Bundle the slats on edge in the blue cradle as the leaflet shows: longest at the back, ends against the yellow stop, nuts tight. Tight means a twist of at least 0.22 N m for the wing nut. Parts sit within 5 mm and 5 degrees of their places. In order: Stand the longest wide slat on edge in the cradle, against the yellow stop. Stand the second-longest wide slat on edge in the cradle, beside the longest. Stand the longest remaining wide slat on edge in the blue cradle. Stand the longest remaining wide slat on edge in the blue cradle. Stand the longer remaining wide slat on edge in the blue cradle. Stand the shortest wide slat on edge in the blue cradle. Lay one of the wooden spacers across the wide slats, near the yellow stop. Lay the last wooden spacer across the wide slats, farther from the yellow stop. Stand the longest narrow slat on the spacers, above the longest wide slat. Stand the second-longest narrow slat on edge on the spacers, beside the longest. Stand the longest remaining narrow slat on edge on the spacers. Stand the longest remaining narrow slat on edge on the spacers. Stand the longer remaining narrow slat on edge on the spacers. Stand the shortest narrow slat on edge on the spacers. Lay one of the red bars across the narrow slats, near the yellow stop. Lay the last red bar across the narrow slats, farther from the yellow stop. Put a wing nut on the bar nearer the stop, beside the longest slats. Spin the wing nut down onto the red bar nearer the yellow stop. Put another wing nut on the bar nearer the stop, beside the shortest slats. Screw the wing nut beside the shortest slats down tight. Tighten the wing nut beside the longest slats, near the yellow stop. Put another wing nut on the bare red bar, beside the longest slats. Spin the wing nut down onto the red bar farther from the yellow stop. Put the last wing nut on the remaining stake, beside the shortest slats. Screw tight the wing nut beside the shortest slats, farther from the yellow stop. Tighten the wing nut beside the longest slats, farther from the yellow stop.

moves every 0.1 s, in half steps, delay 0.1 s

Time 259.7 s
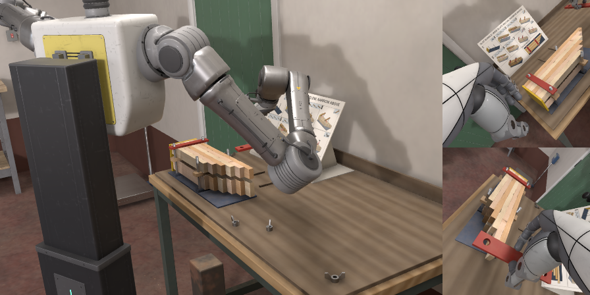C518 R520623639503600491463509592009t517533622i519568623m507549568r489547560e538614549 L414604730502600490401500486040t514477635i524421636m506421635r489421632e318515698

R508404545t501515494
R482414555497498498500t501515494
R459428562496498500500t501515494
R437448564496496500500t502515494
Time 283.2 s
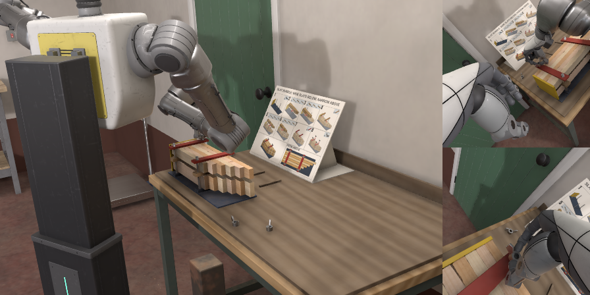C518 R472646726500600498560502580007t517534623i519566623m507548570r489546561e497615630 L406604746502599490401500486040t514477635i524421636m506421635r489421632e310515713

R500482512502476501500t500498500i500504500
R498482515502464501500t499494499i499507499m500499503r500499503
R496484518502456501500t498490499i498510500m500499506r500499505
R488490519502454501500t498489499i498511500m500499508r500498507e538476507
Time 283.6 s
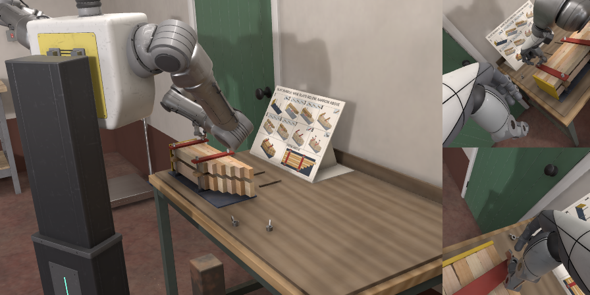C518 R471643729500600498544501590014t516529622i518572623m507547571r489546563e502612631 L406604746502600490401500486040t514477635i524421636m506421635r489421632e310515713

R486494519503454502500t498489502i498512503m500500506r500499506e534474509
R475496529503456502500t498490505i499511506m500500504r500499505e520472522
R470498540502460501500t497489509i500508508m500500503
R485498547501472503500t498491510i501507509
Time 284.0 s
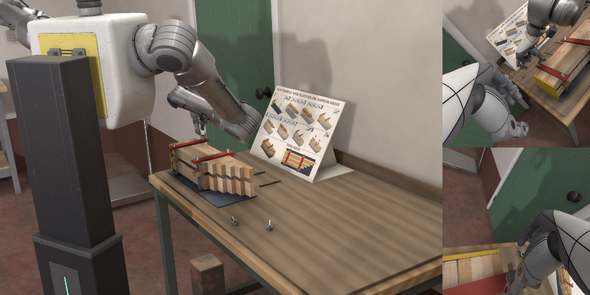C518 R467643735501600500513500599035t514515626i516587628m507547579r489544570e507606635 L406604746502600490401500486040t514477635i524421636m506421635r489421632e310515713

R510496544501484503500t498491506i500507506
R538498526t499496502
R553500505i500503501
R551500478
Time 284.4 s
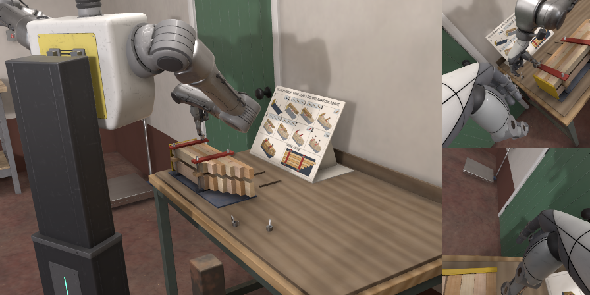C518 R470643743500600499503501600050t511505633i516595635m507547580r489544571e509602638 L405604746502599490401500486040t514477635i524421636m506421635r489421632e310515713

R538498458
R515500446
R489500446
R463500461
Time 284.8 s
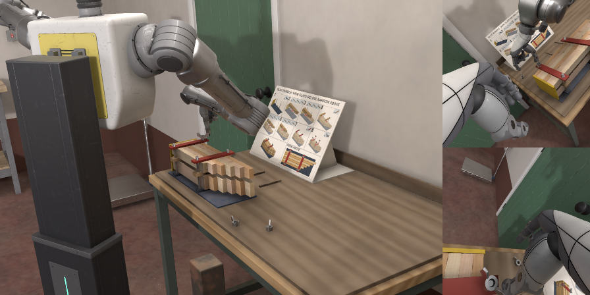C518 R476643735500600500503500600046t512509633i516596635m507547580r489544571e514606630 L406604746502599490401500486040t514477635i524421636m506421635r489421632e310515713

R449498483
R447500509
R458500530e469486539
R483498546
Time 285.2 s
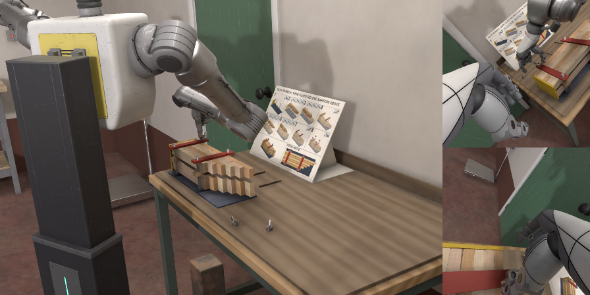C518 R466643734500600500503500600051t511504633i516596636m507547580r489544571e508606633 L406604746502600490401500486040t514477635i524421636m506421635r489421632e310515713

R507496549t501502500
R532498536t501503500
R548498518t501504500
R554498493t501504500
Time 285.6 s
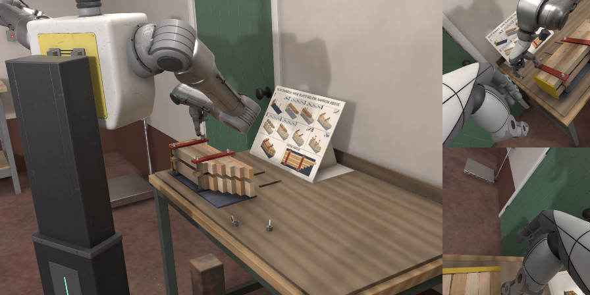C518 R469643743500600499503501600050t511505633i516596636m507547580r489544571e508602638 L406604746502599490401500486040t514477635i524421636m506421635r489421632e310515713

R547498470
R528498451
R504500444
R477500453
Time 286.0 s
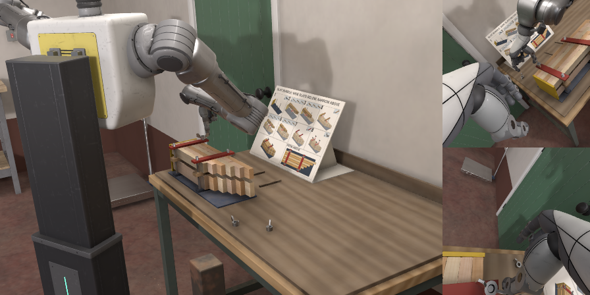C518 R476643737500600500503500600043t512511633i516596636m507547580r489544571e514605631 L406604746502599490401500486040t514477635i524421636m506421635r489421632e310515713

R456500468t499496501
R446500492t499495501
R449498518
R467498538t500499500e471482543
